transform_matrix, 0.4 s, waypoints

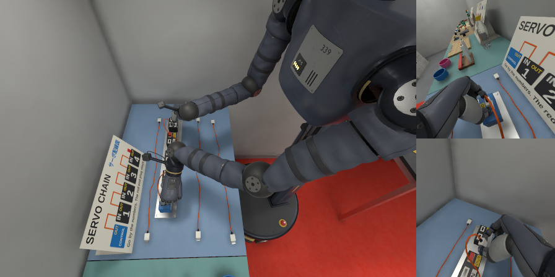R 489 -265 852, 40 -7 -92, -19 -98 -1, 6, tips 15 32 125, 15 62 126, 7 45 64, -10 42 57, -22 42 52. L 570 82 791, 29 -3 -96, -14 -99 -1, 4, tips 15 -33 124, 16 -60 126, 7 -45 63, -10 -43 56, -22 -42 51. Base. Camera 471 370 1560, -15 -57 -81, -98 22 2
right matrix: 0.898 -0.188 0.398 0.489 -0.176 -0.982 -0.067 -0.265 0.403 -0.010 -0.915 0.852; gripper: 0.006; thumb: 0.015 0.032 0.125; index: 0.015 0.062 0.126; middle: 0.007 0.045 0.064; ring: -0.010 0.042 0.057; little: -0.022 0.042 0.052
left matrix: 0.946 -0.136 0.293 0.570 -0.132 -0.991 -0.034 0.082 0.295 -0.007 -0.956 0.791; gripper: 0.004; thumb: 0.015 -0.033 0.124; index: 0.016 -0.060 0.126; middle: 0.007 -0.045 0.063; ring: -0.010 -0.043 0.056; little: -0.022 -0.042 0.051
base: 0.000 0.000 0.000

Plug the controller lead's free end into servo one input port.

right gripper: 0.000; thumb: 0.016 0.039 0.123; index: 0.017 0.055 0.124; ring: -0.010 0.043 0.056; little: -0.021 0.041 0.052
left matrix: 0.946 -0.136 0.294 0.570 -0.132 -0.991 -0.033 0.084 0.296 -0.007 -0.955 0.788; gripper: 0.000; thumb: 0.018 -0.063 0.111; index: 0.021 -0.030 0.111; little: -0.021 -0.042 0.051
